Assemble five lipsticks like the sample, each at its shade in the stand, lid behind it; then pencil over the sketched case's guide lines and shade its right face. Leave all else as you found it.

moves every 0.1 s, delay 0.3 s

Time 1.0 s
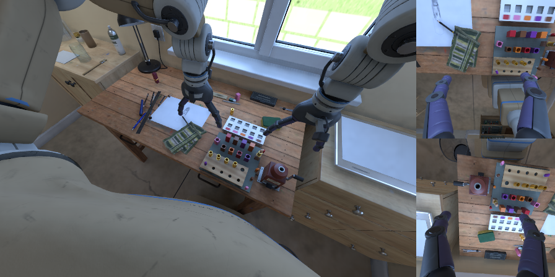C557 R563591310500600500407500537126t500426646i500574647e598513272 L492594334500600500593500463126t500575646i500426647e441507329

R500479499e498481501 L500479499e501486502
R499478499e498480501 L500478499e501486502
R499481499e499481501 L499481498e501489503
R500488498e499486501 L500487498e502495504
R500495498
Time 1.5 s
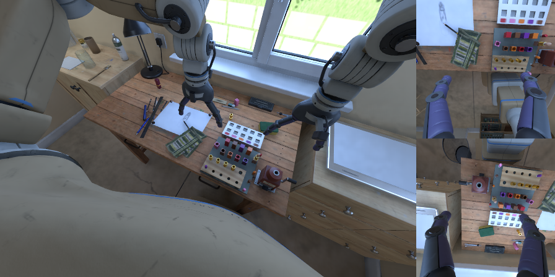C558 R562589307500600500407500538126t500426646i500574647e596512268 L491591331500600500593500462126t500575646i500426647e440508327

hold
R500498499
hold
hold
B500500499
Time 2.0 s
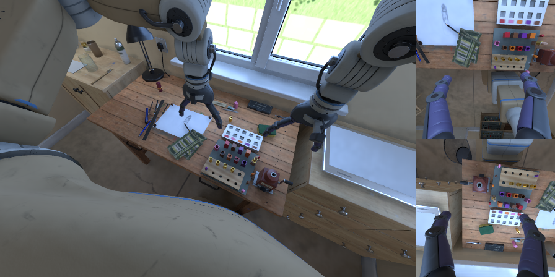C558 R565592306500600500407500537126t500426646i500574647e600512268 L494594329500600500593500464126t500575646i500426647e443511326

B499501494
B499503484
B498505472
B497507462
B496509452
B496510444
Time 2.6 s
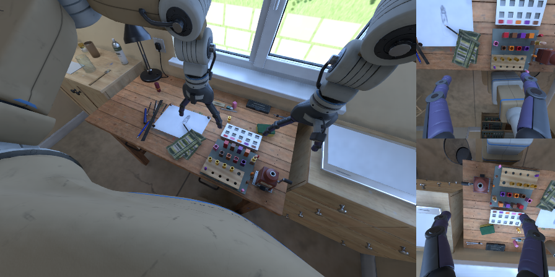C558 R566591306500600500407500537126t500426646i500574647e600512267 L495594329500600500593500463126t500575646i500426647e444511327

B496511437
B495512430
B495513426
B495514422
B495515420
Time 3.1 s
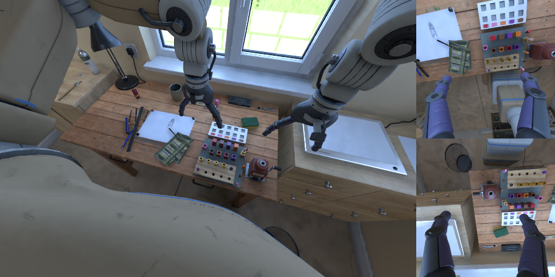C558 R569595306500600500409500541126t500426646i500574647e602515266 L498597332500600500591500460126t500575646i500426647e447515331

B494515420
B494514421
B495513426
B495513431
B496511438
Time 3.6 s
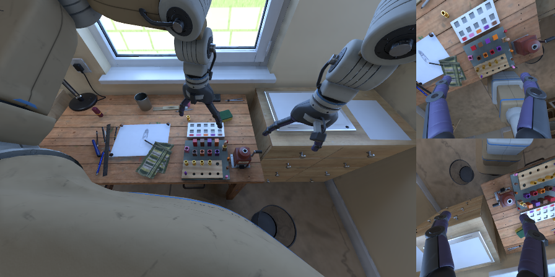C558 R564594305500600500408500540126t500426646i500574647e598514265 L494596330500600500592500460126t500575646i500426647e443513329

B496510444
B496509453
B497507462
B498504474
B499503486
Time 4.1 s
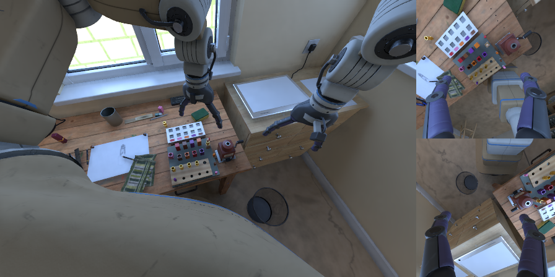C557 R566592306500600500408500540126t500426646i500574647e599513266 L496594331500600500592500460126t500575646i500426647e445512330

hold
hold
hold
hold
L495502501500493500500t500498501i500502501e497499500
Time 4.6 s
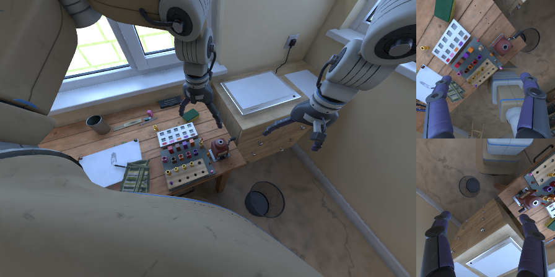C558 R562592306500600500407500538126t500426646i500574647e596513267 L491595329500600500593500462126t500575646i500426647e440512327

L490507503500485500500t500493502i500511503e493498500
L488508503500483500500t500496501i500504501e491498500
L487508503500483500500t500490503i500516504e491498500
L487508503501482500500t500499498i500500498e492498499
L488509503501482500500t500500498e493499499
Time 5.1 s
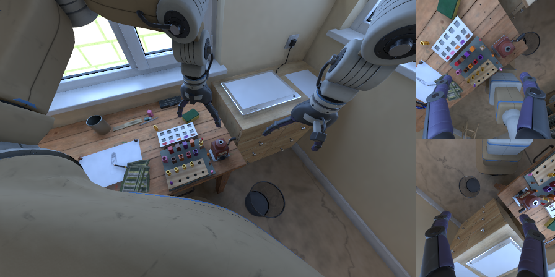C557 R565592307500600500408500538126t500426646i500574647e599513268 L492596332500600500596500472126t500572647i500429648e441511329

L489509503500483500500t500501498i500496497
L488508503500483500500t500498500i500501500
L488508503500482500500t500487503i500519503
L488508503500482500500t500495500i500504500
L488508503500483500500
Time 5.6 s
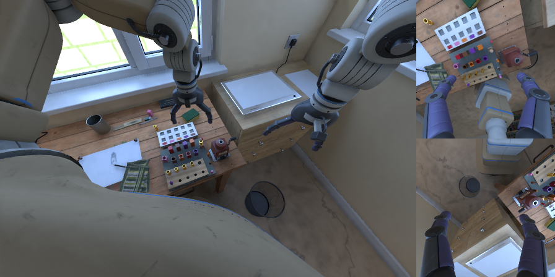C557 R565592307500600500408500538126t500426646i500574647e599512268 L486601334500600500600500501116t500568646i500435648e436510329

L488508503501483500500t500502498i500497498
L488509503501483500500t500500499i500500498
L488508503500483500500t500497499i500502499
L488508503500483500500t500495500i500503500
L488509503500482500500t500492501i500509501e492505501
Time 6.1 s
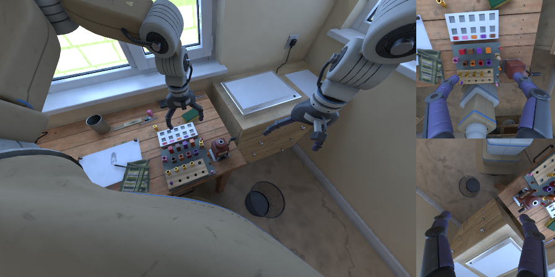C557 R565592307500600500408500538126t500426646i500574647e599512268 L480606336500600500594500534104t500561647i500441648e430515330

L488508503500483500500t500497500i500504500
L490507503501484500500t500498500
L494504502501490500500t500502500i500501500
L498500500t500491501i500517500
Lt500499500i500500499
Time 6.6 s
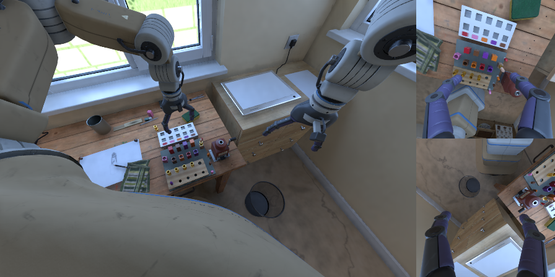C558 R566592306500600500408500538126t500426646i500574647e600513267 L473612338500600500576500565090t500554647i500448647e425519329

Lt500500499i500496499
hold
hold
L501498498
L501497497
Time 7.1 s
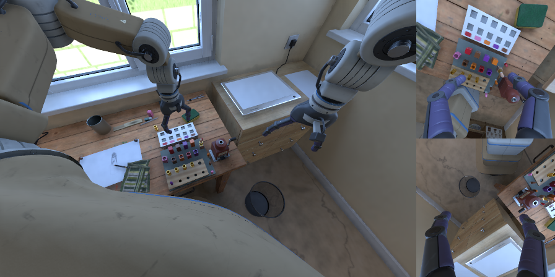C558 R565593306500600500408500538126t500426646i500574647e600513267 L471614339500600500570500572084t500552647i500451647e424521329

hold
hold
hold
L498502498500492500500t500497500i500504500
L495506498500484500500t500492501i500510501
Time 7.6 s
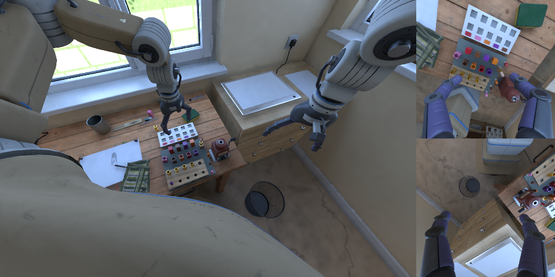C558 R565593306500600500408500538126t500426646i500574647e600513267 L472614338500600501570499571090t500553646i500447646e424521329

L494508498500482500500t500496501i500506501
L494508497500482500500t500489500i500516500
L494508497500482500500t500500499i500501500
L494508497500482500500t500500499i500501499
L494508497500482500500t500501500i500497500
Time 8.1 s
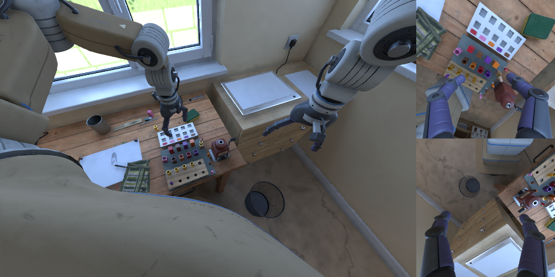C558 R565593306500600500408500538126t500426646i500574647e600513267 L469617338500600500553500585077t500548647i500454647e422523330

L493507496500482500500t500497500i500502500
L493508496500482501500t500496500
L494508497500482501500t500494500i500509499
L494508497500482500500t500485498i500523496
L494507497500482500500t500495500i500504500
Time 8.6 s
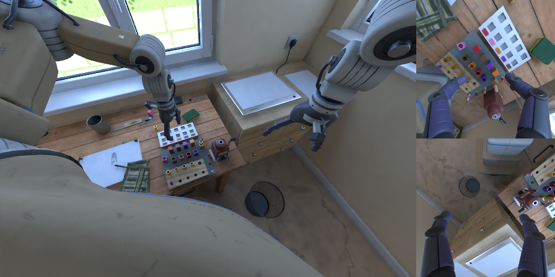C558 R565593306500600500408500538126t500426646i500574647e600513267 L466622337500600500521500598070t500544646i500458647e419527329

L493507497500482500500t500498500i500502500
L493507497500483500500t500500501i500494502e497504499
L494507497500483500500i500498501
L494507497501482500500t500496500i500501500
L494508497501482500500t500496500i500508499
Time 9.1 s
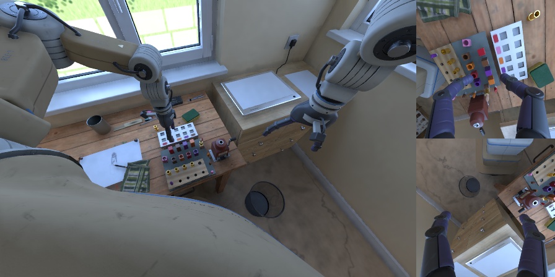C558 R566592306500600500408500538126t500426646i500574647e600513267 L463626337500600500491500600050t500535646i500469646e416531329

L495507498500484500500t500499500i500501500
L497504498500490500500t500494499i500509499
L499500498500496500500t500500501i500498500
Lt500501500
Li500496501
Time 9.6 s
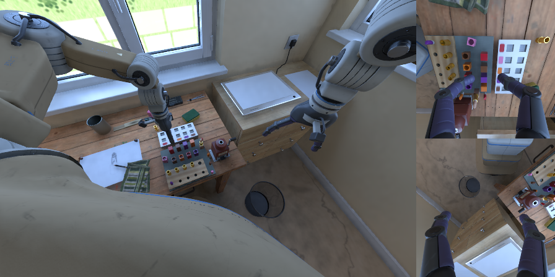C558 R566593306500600500408500538126t500426646i500574647e600513267 L459632336500600500457500590043t500531646i500471646e414535328

L501500497t500499500i500500501
L502510486500502500500t500494499i500507499
L502520474500504500500t500496500i500505500
L502523469501505500500i500501500
L501523469501505500500t500494499i500509498
